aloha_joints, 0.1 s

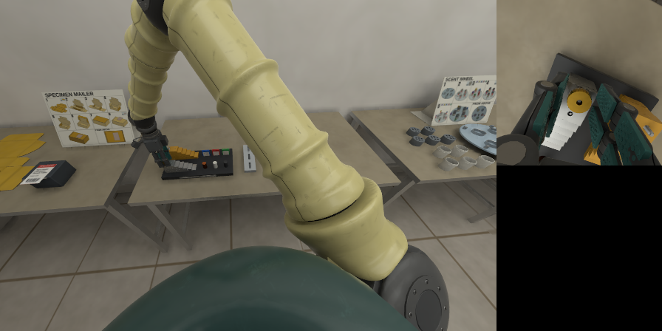R joints 129 -11 19 86 -12 -43 134, 798 54 91, 0 0 -100, 96 -27 0, 37. Torso joints 656. Base. Head -28 47. Camera 121 -38 654, 60 -32 -73, -47 -88 0
[2.256, -0.191, 0.332, 1.508, -0.202, -0.753, 2.346, 0.33, 0.656, 0.000, 0.000, 0.000, -0.488, 0.824]

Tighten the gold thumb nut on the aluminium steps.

[2.244, -0.156, 0.372, 1.509, -0.282, -0.763, 2.176, 0.33, 0.655, 0.000, 0.000, 0.000, -0.487, 0.824]
